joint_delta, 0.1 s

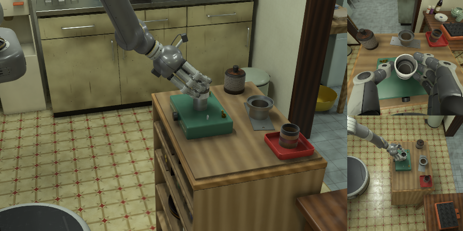R joints 43 44 29 121 28 -40 67, 685 -198 157, 73 -24 -64, -30 -95 1, 53, tips 0 -37 176, 30 29 177, 0 39 179, -30 33 178. Torso joints 834. Camera 64 -1343 803, 36 78 -51, 91 -42 0

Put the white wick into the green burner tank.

R500509499498497493502485t500510498i500500500m500489497r500495499
